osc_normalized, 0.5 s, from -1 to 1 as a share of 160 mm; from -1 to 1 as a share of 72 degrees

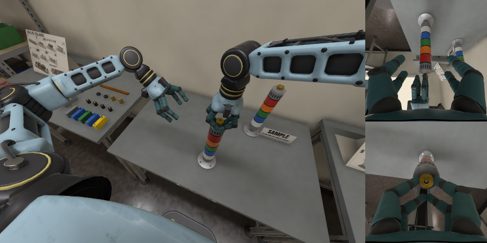R 435 36 342, -1 0 -100, 17 -99 -1, 21, tips 18 -18 131, 19 19 131, -19 6 126, -19 -6 126. L 449 201 336, 3 -70 -72, 100 4 0, 80, tips 19 48 131, 19 -48 131, -19 -48 131, -19 48 131. Base. Camera 123 34 710, 57 26 -78, 41 -91 0

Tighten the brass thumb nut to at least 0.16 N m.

[0.000, 0.000, 0.000, 0.000, 0.000, 0.000, 0.34, -0.002, -0.142, 0.028, 0.000, 0.186, 0.050, 0.000, 0.108, 0.029, 0.000, -0.108, 0.029, 0.000, 0.000, 0.000, 0.000, 0.000, 0.000, -0.43, 0.000, 0.000, 0.000, 0.000, 0.000, 0.000, 0.000, 0.000, 0.000, 0.000, 0.000, 0.000, 0.000, 0.000, 0.000]
